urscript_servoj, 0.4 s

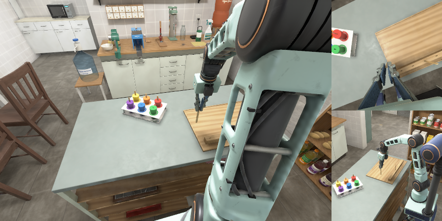R joints 27 13 7 108 -1 50 -11, 479 -166 190, 16 -4 -99, -16 -99 1, 9. Torso joints 380. Base. Camera 1 116 643, 72 -17 -67, -23 -97 0
servoj([0.4780, 0.2314, 0.1271, 1.8823, -0.0089, 0.8642, -0.1903])
rq_move(239)
set_torso([0.380])
set_base([0.000, 0.000, 0.0000])

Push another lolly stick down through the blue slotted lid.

servoj([0.2748, 0.3052, 0.1430, 1.7380, -0.0921, 0.9343, 0.1952])
rq_move(255)
